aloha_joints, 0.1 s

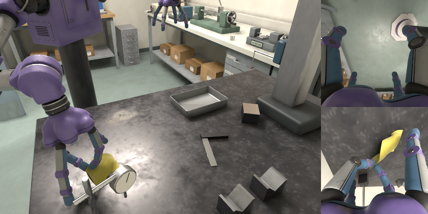R joints 16 57 87 89 -105 13, 594 -619 70, 29 -2 -96, 91 30 28, 0, tips 0 -11 176, 123 0 175, 1 8 174, -116 0 177. L joints -8 131 121 -78 74 -85, 444 405 243, 0 0 -100, 0 -100 0, 195, tips 0 110 179, 110 0 179, 0 -110 179, -110 0 179. Camera 955 -931 528, -34 77 -53, 92 39 -2
[-0.137, 2.285, 2.115, -1.358, 1.297, -1.479, 1.00, 0.000, 0.110, 0.179, 0.110, 0.000, 0.179, 0.000, -0.110, 0.179, -0.110, 0.000, 0.179, 0.271, 0.989, 1.518, 1.550, -1.831, 0.229, 0.00, 0.000, -0.011, 0.176, 0.123, 0.000, 0.175, 0.001, 0.008, 0.174, -0.116, 0.000, 0.177]

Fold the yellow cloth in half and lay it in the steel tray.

[-0.138, 2.286, 2.114, -1.357, 1.296, -1.479, 1.00, 0.000, 0.110, 0.179, 0.110, 0.000, 0.179, 0.000, -0.110, 0.179, -0.110, 0.000, 0.179, 0.244, 1.009, 1.522, 1.565, -1.828, 0.356, 0.00, 0.000, -0.004, 0.172, 0.130, 0.000, 0.170, 0.000, 0.000, 0.169, -0.116, 0.000, 0.177]
